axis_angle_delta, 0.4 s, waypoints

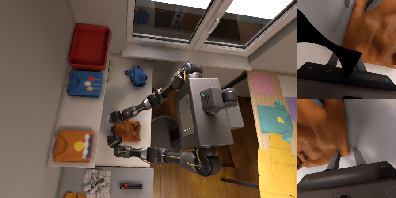R 523 -86 20, 0 -2 -100, 99 -11 0, 40. L 539 41 22, -2 -20 -98, -99 12 0, 40. Base. Camera 489 202 1434, -16 -32 -93, -99 8 14

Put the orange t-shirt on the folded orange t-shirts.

right position: -0.2 0.0 -0.2; rotation: -0.99 -0.12 0.02 0.1; gripper: 2.8
left position: -0.2 0.0 -0.2; rotation: -0.59 -0.69 0.41 0.2; gripper: 2.8
base: 0.0 0.0 0.0
